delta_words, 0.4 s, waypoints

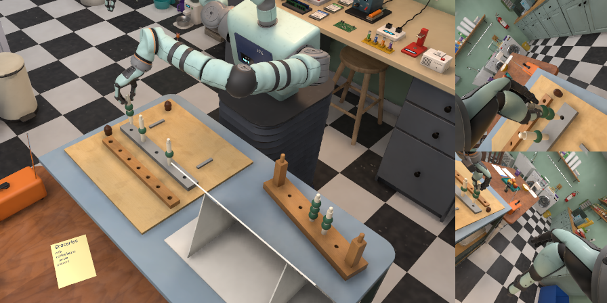R -334 701 1465, 0 100 0, -75 0 -66, 81, tips 13 -10 103, 18 89 104, 3 90 105. L -280 842 1118, 0 100 0, 83 0 56, 9, tips 13 -28 105, 18 -50 105, 3 -50 105. Base. Camera 993, 2 69 73, 100 -4 0

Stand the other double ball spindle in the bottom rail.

R right 0 tipaway 0 L up 46 close 9t500498500i499501500m500502499 B500500500
